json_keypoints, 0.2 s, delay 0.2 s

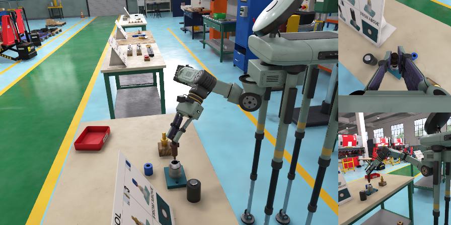R 622 379 198, 52 50 -70, 69 -72 0, 15. Base. Camera 624 1212 702, 1 -90 -44, -100 1 -4
{"arm": {"points": [560.1, 319.4, 281.4, 610.1, 391.8, 198.0, 634.3, 366.4, 197.9]}, "base": [0.0, 0.0, 0.000]}

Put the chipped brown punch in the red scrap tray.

{"arm": {"points": [639.1, 278.1, 281.4, 698.2, 328.6, 189.5, 713.0, 315.2, 193.9]}, "base": [-0.1, 0.0, 0.000]}
